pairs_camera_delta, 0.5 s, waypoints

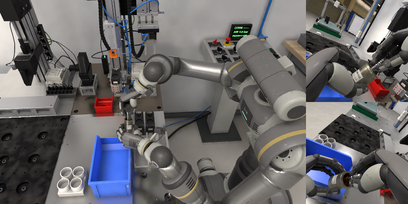R -96 50 857, -1 89 45, -99 -5 9, 0, tips 13 33 104, 20 49 105, 5 43 104, -8 33 53, -17 33 48. L -98 97 862, -19 -43 88, 98 1 21, 28, tips 12 -18 104, 18 -59 105, 4 -59 105, -11 -59 102, -23 -54 92. Camera 836, 0 -73 -68

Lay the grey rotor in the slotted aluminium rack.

R: position x=+0 y=-10 z=-2 grip=-1 thumb thumb_x=+1 thumb_y=+10 thumb_z=-4 index index_x=-2 index_y=-9 index_z=-3 middle middle_x=-1 middle_y=-2 middle_z=+0 ring ring_x=+0 ring_y=+0 ring_z=-4 little little_x=+0 little_y=+1 little_z=-4 | L: position x=+0 y=+0 z=+0 grip=-14 thumb thumb_x=+1 thumb_y=-27 thumb_z=-9 index index_x=-1 index_y=+14 index_z=-4 middle middle_x=+0 middle_y=+8 middle_z=-2 ring ring_x=+0 ring_y=+3 ring_z=-1 little little_x=+0 little_y=+0 little_z=+0
